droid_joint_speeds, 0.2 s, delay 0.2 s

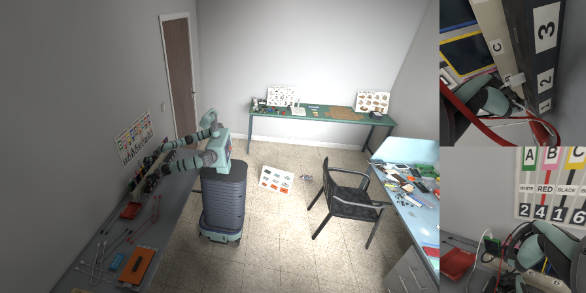R joints 82 0 -47 61 45 -60 103, 592 241 1021, 6 70 -71, 100 0 8, 0, tips 15 32 91, 16 43 92, 6 37 54. L joints 80 38 -99 80 62 -113 93, 597 275 842, 2 86 -51, -100 2 0, 2, tips 12 -30 104, 18 -44 106, 1 -44 105. Torso joints 236. Base. Camera -317 1488 2147, 18 -81 -55, -98 -21 -1

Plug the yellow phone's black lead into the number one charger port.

[0.01, -0.01, 0.00, -0.02, 0.00, 0.01, -0.01, 1.00, 0.000, 0.000, 0.000, 0.000, 0.000, 0.000, 0.000, 0.000, 0.000, -0.05, -0.01, -0.02, 0.01, -0.10, -0.03, 0.15, 1.00, 0.000, 0.000, 0.000, 0.000, 0.000, 0.000, 0.000, 0.000, 0.000, 0.000, 0.000, 0.000, 0.00]
